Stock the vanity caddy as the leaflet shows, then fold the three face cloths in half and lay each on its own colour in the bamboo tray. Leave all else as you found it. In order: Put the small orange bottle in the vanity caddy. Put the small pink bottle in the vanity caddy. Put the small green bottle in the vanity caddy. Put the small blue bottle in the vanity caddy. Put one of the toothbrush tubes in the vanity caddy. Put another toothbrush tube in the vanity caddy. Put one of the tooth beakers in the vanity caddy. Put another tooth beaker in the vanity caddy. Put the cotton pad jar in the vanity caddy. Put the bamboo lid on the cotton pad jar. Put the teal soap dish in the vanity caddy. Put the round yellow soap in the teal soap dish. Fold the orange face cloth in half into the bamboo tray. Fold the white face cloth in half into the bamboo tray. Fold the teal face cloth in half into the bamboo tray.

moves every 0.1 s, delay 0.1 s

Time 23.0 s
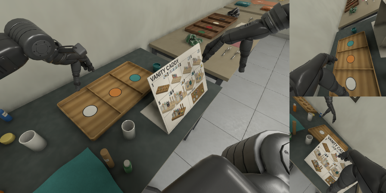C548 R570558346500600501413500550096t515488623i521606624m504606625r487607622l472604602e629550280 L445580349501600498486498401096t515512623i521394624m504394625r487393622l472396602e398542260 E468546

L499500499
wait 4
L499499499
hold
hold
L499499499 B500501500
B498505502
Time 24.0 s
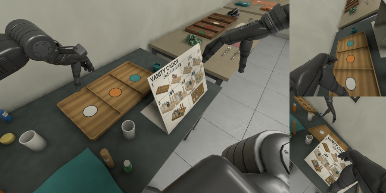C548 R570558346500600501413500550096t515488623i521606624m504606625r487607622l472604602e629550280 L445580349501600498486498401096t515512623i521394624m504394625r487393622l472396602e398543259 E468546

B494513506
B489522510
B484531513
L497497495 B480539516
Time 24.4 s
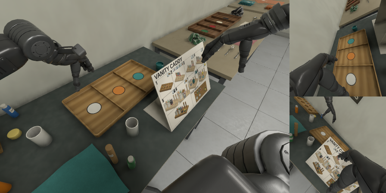C548 R570558345500600501413500550096t515488623i521606624m504606625r487607622l472604602e628550279 L444580348501600497486498401096t515512623i521394624m504394625r487393622l472396602e396543258 E468546

B476547519
B474552522
B471557524
B469561526
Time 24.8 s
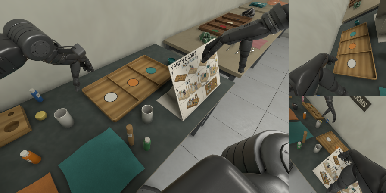C548 R570558345500600501413500550096t515488623i521606624m504606625r487607622l472604602e628550280 L445580349501600498486498401096t515512623i521394624m504394625r487393622l472396602e397542259 E468546

B468563526
B467564527
B468563526
B468562526
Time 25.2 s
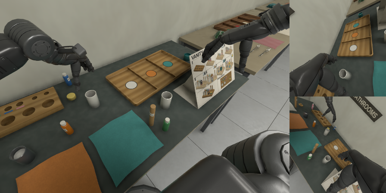C548 R570558346500600501413500550096t515488623i521606624m504606625r487607622l472604602e629550280 L445580349501600498486498401096t515512623i521394624m504394625r487393622l472396602e398543260 E468546

B470559525
B472554523
B476549521
B479542518
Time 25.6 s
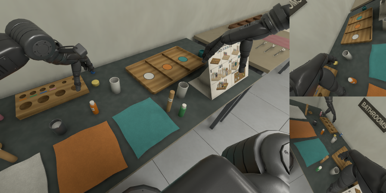C548 R571558346500600502413500550096t515488623i521606624m504606625r487607622l472604602e629550281 L446580349501600498486498401096t515512623i521394624m504394625r487393622l472396602e398543260 E468546

B483534515
B486527511
B491518507
B496509504
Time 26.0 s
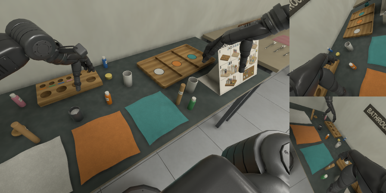C548 R571558346500600502413500550096t515488623i521606624m504606625r487607622l472604602e629550281 L446580349501600498486498401096t515512623i521394624m504394625r487393622l472396602e399543261 E468546

hold
hold
hold
hold
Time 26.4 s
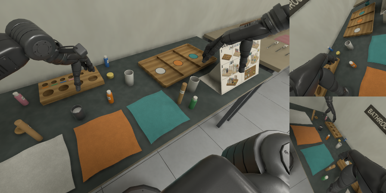C548 R571559346500600501413500550096t515488623i521606624m504606625r487607622l472604602e629550280 L445580349501600498486498401096t515512623i521394624m504394625r487393622l472396602e398542259 E468546

hold
hold
hold
hold
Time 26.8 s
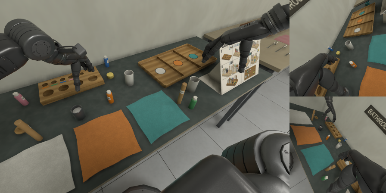C548 R570558346500600502413500550096t515488623i521606624m504606625r487607622l472604602e629550280 L445580349501600498486498401096t515512623i521394624m504394625r487393622l472396602e398543260 E468546

E501500
E513501
E537504
E566508
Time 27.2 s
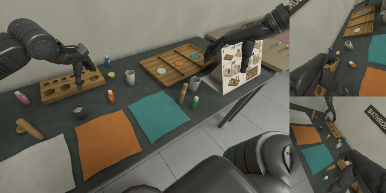C548 R576558343500600501416500554096t515488623i521606624m504606625r487607622l472604602e631550274 L451580352501600498482498402096t515512623i521394624m504394625r487393622l472396602e399542264 E471546

E583511
E579510
E554507
hold
